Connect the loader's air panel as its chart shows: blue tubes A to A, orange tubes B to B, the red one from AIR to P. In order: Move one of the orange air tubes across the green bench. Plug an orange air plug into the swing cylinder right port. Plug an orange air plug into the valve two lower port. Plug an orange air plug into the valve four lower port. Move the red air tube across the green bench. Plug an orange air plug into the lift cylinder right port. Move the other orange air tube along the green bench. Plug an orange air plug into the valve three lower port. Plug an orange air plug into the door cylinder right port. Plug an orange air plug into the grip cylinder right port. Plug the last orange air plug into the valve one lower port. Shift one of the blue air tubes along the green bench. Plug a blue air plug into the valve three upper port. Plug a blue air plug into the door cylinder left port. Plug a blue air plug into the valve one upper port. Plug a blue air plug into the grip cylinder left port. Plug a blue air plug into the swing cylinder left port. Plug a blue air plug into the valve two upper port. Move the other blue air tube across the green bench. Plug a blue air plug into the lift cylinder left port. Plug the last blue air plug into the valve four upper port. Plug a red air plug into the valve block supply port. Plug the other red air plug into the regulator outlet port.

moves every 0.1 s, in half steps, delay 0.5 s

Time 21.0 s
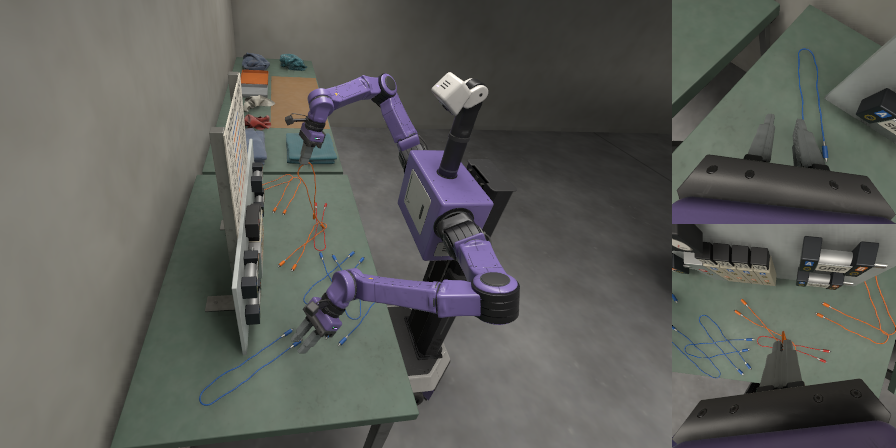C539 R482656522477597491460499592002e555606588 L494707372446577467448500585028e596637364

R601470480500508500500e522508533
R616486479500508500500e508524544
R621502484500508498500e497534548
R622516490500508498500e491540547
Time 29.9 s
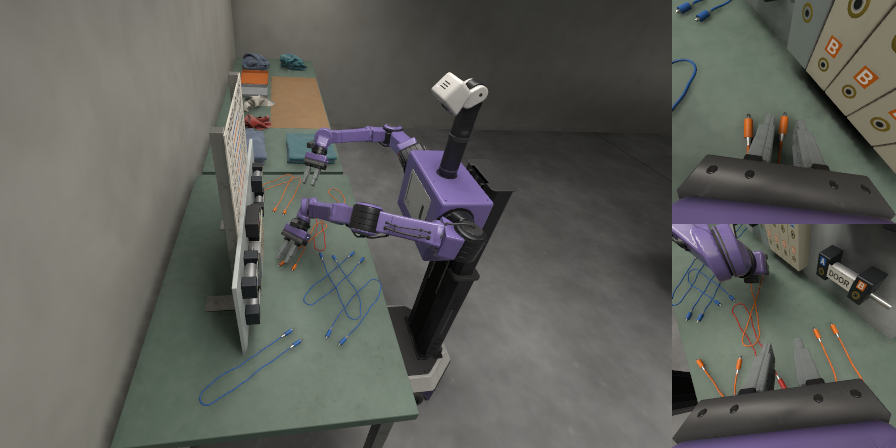C539 R486702559474567431406500535029e581669626 L472733473460568439417500555028e536656447

hold
L500498500
L500482498
L499462496500502498500
L501438484500508500500
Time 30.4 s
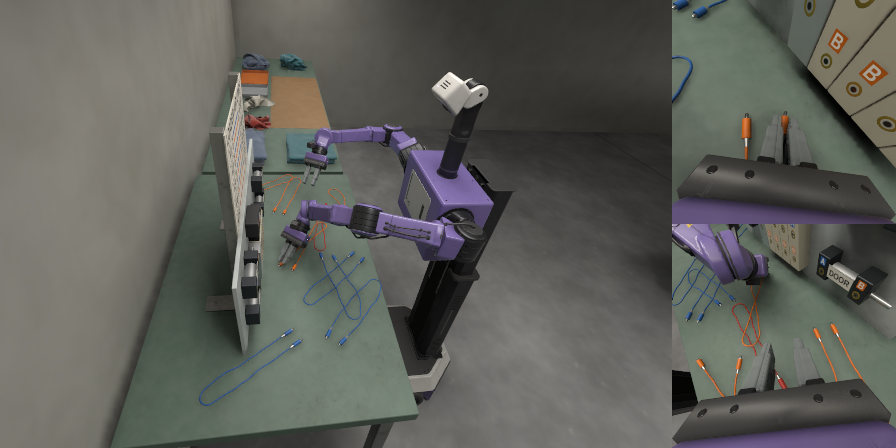C539 R486702559474567431406500535029e581669626 L471733473459567439417500555011e536657448

L506426467500516500500
L513426439500530500500e505414395
L522430415500544498500e517412357
L529434387500558498500e539416314
L537436369500568500500e569428285
L542440363500574500500e600452272
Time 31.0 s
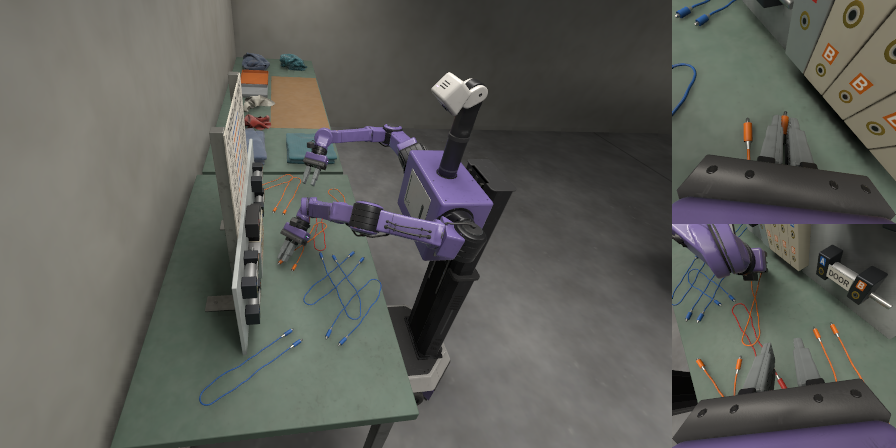C539 R486702559474567431406500535029e581669626 L471727472457568440418500558011e536649443

L543446368500574500500e627482280
L532460384500568500500e635506310
L515476399500558500500e626526351
L492500423500542500500
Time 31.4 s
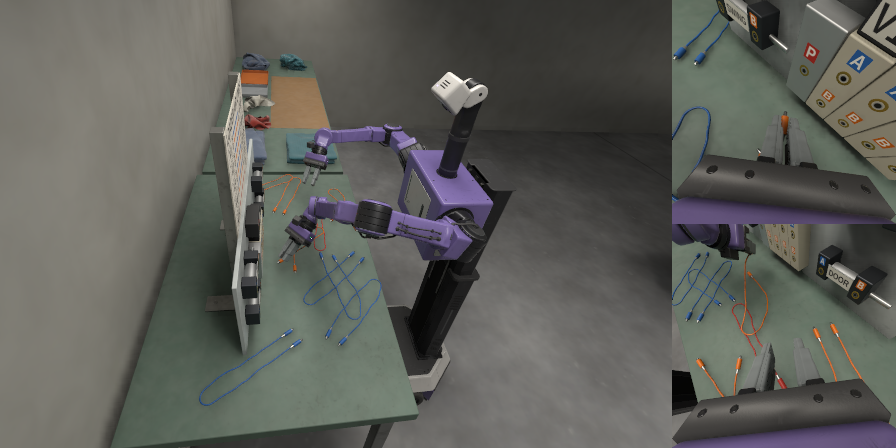C539 R486702559474567431406500535029e581669626 L474715457444568453436500576011e541635416

L472520446500528500500
L464534467500516500500
L461536482
L473526493
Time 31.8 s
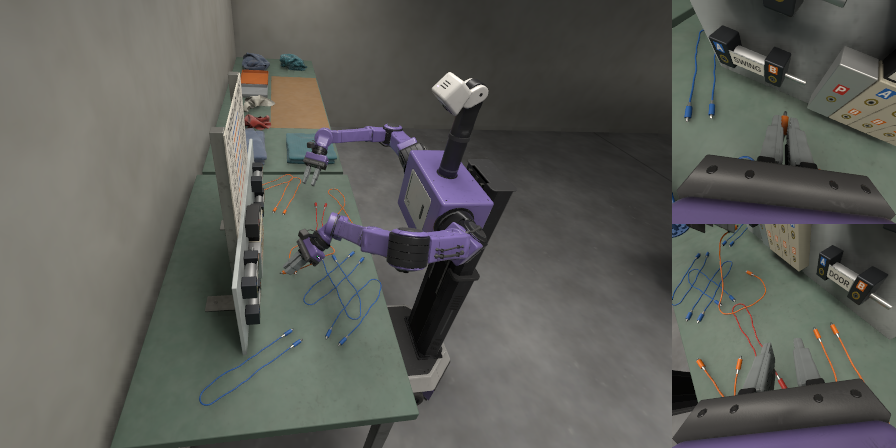C539 R486702558474567431406500535029e581669626 L480707435430568479471500596011e561633383

hold
L496504499
hold
hold
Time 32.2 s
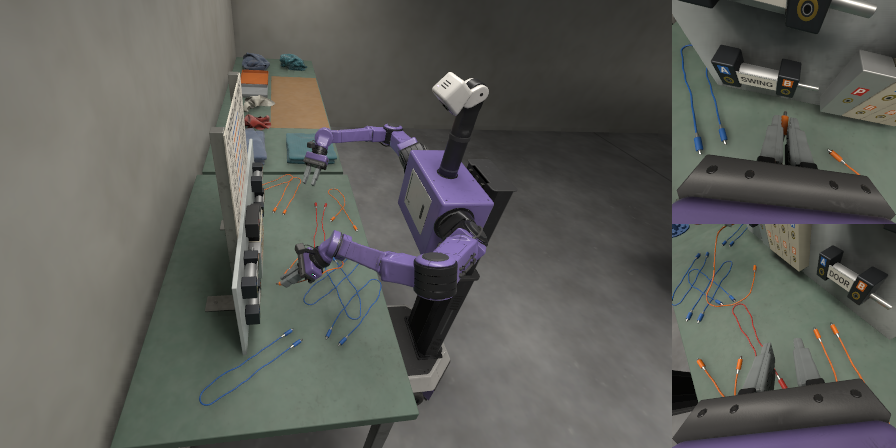C539 R486702559474567431406500535029e581669626 L476710426428568490487500599011e565638377

hold
L487502495
L475502493
L469502492
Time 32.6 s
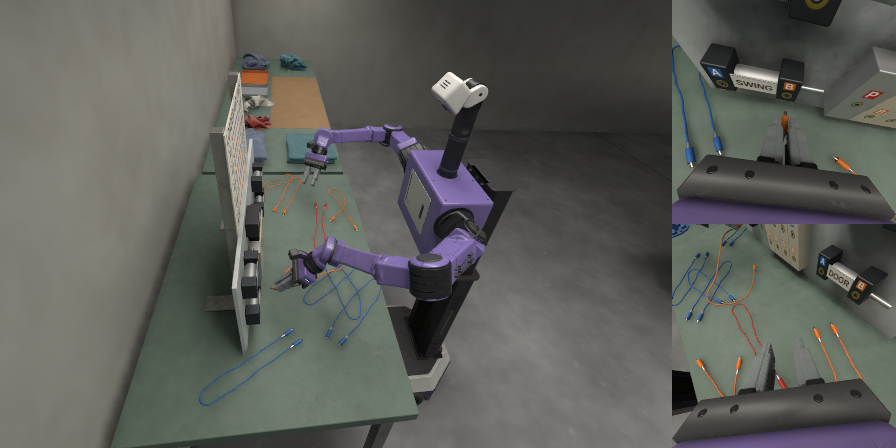C539 R486702559474567431406500535029e581669626 L473713425427568491487500599011e564638377

L469500494
L474498495
L478498496
L480498496e493506505
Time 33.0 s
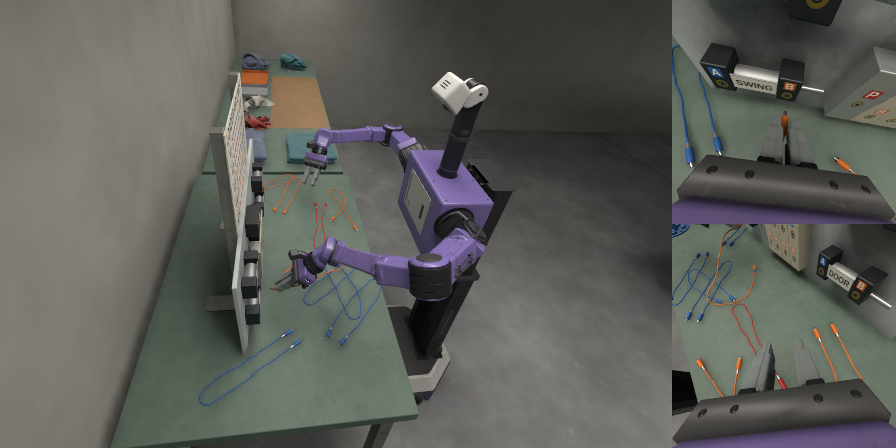C539 R486702559474567431406500535029e581669626 L472713425427568491487500599011e563638378

L476498496
L474498495
L472498495500500502500
L474498495
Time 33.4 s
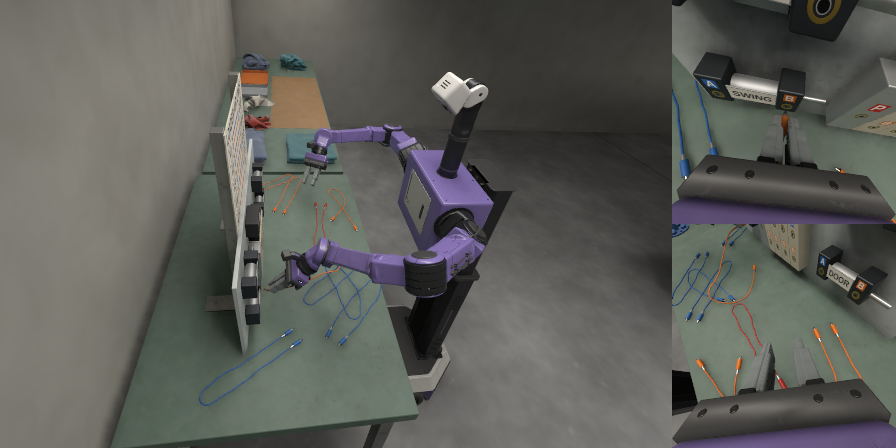C539 R486702559474567431406500535029e581669626 L467713424428568491487500599011e561638380

L481498494
L494500497
L505500497
L507500497
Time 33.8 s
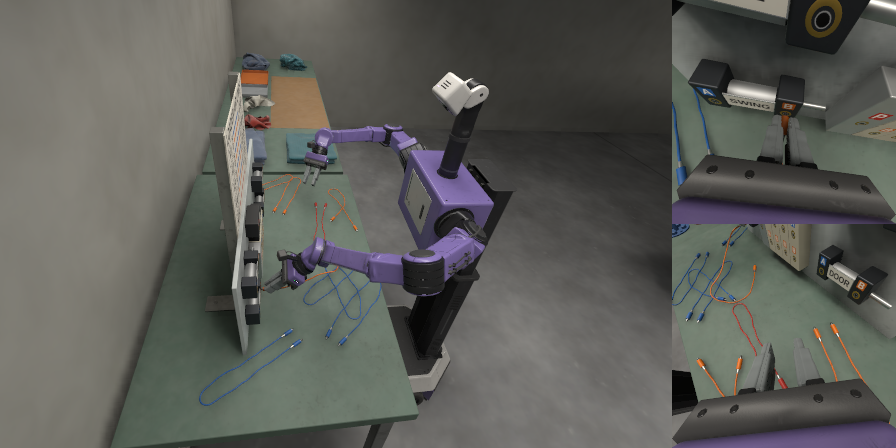C539 R486702559474567431406500535029e581669626 L465713424428569491487499599011e560639381

hold
hold
L504500499
hold
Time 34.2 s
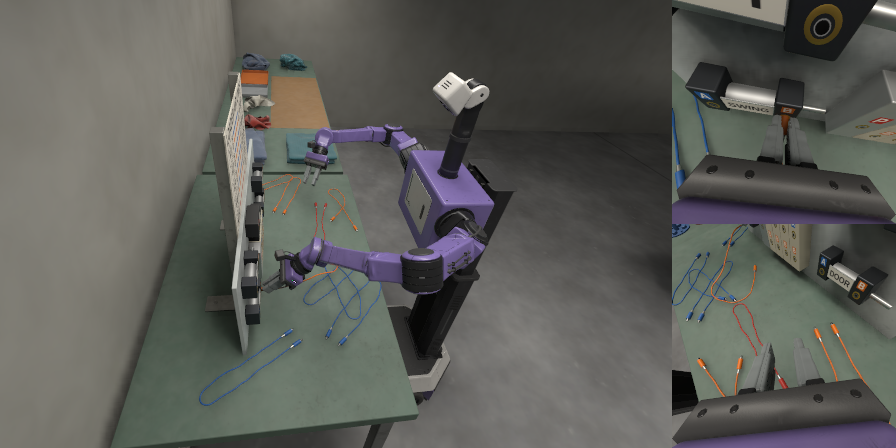C539 R486702559474567431406500535029e581669626 L464713424428569491488500599011e560639381

hold
hold
hold
hold
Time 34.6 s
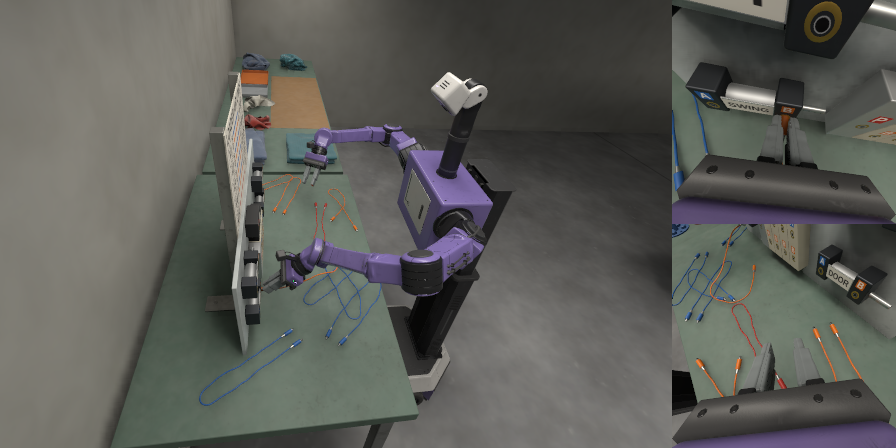C539 R486702559474567431406500535029e581669626 L464713424427568491488500599011e560639381

R513502494500496500500 L504500499500500500518
R529506487500490500500 L506498499
R551514477500480500500 L518486499
R571522467500470500500 L528470503
R596532455500460500500 L542458506
R618540447500452500517 L551454510498498498500e534482480
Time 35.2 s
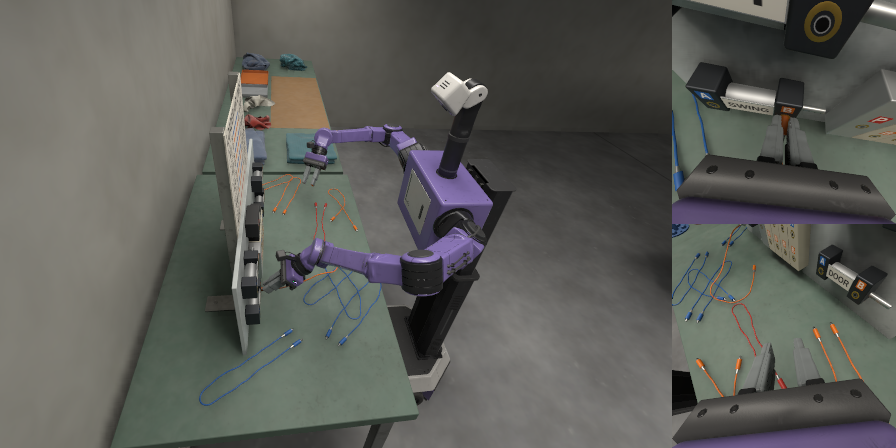C539 R486702558474567431406500535029e581669626 L464713424427568491488500599013e560639381

R635542440500448500500 L550462516498492498500
R642542439500446498500 L542474524500486500500
R637544442500446498500 L527490528500482500500
R626544446500448498500 L511502529499482504500
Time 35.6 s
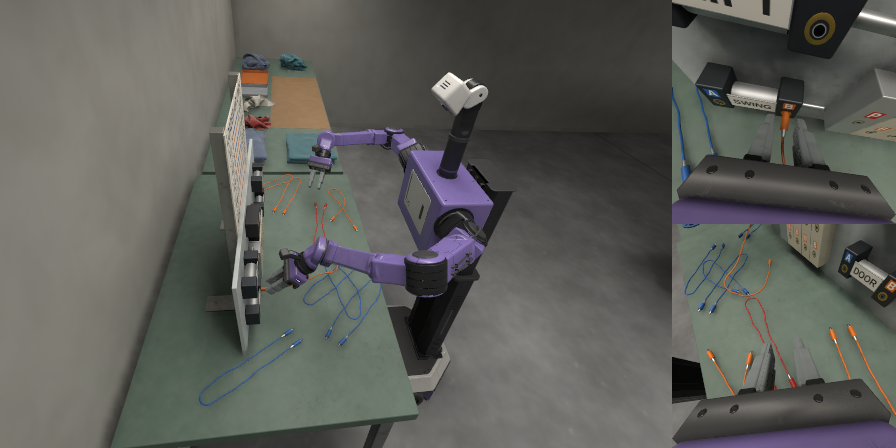C539 R497706553485568428402500521029e585674626 L468709424427567491488499599029e563637379

R608548453500456500500 L492516523496484509500
R589552460498464498500 L476526518495488517500
R560550471500476500500 L471528515494488521500
R536546482500484498500 L472526519494486521518
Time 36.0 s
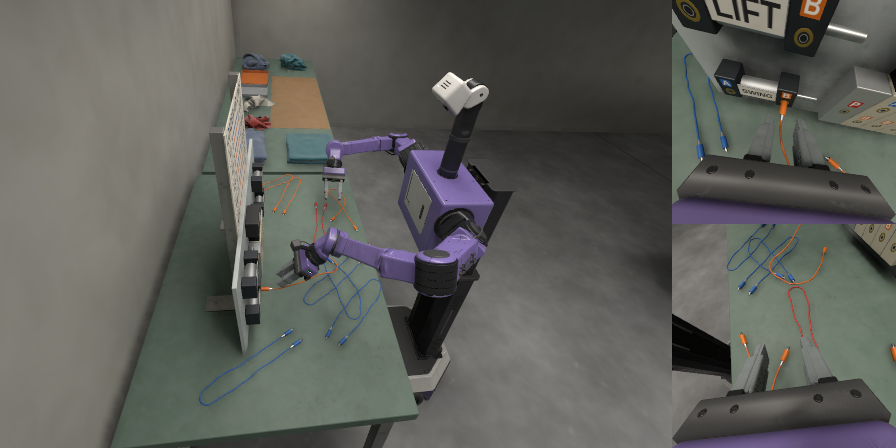C539 R519713543506568427400500492046e591678625 L475704427427568487482500598029e565634378

R518530493 L474522530494476521500
L479520545492464519500
R502506500 L486520564493448515500e412532622
L497518583497436507500e413538650
